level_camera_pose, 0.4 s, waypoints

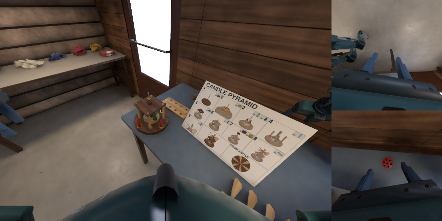R 632 393 366, 21 88 42, 89 0 -46, 78. L -469 267 215, 1 100 0, -45 0 89, 51. Base. Head 0 43. Camera 552, 0 69 73, 100 0 0
R658598342521588542589500454078 L383567304501600500455500589051 B500500500 E500500

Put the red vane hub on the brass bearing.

R659626344521588542589500454078
